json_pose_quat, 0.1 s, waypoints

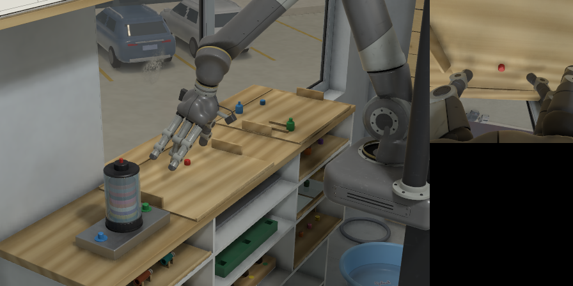R 546 168 56, 27 2 -96, -6 100 0, 117, tips 0 -74 177, 30 125 157, 0 66 178, -30 123 158. Base. Camera -487 1555 812, 52 -76 -39, -82 -57 1
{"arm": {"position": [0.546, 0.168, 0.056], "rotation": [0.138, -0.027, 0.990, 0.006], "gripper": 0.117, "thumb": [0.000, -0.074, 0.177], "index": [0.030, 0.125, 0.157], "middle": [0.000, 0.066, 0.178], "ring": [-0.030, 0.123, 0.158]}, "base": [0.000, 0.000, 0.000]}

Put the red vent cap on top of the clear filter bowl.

{"arm": {"position": [0.549, 0.169, 0.046], "rotation": [0.139, -0.023, 0.990, 0.005], "gripper": 0.089, "thumb": [0.000, -0.062, 0.176], "index": [0.030, 0.124, 0.157], "middle": [0.000, 0.047, 0.178], "ring": [-0.030, 0.124, 0.158]}, "base": [0.000, 0.000, -0.001]}
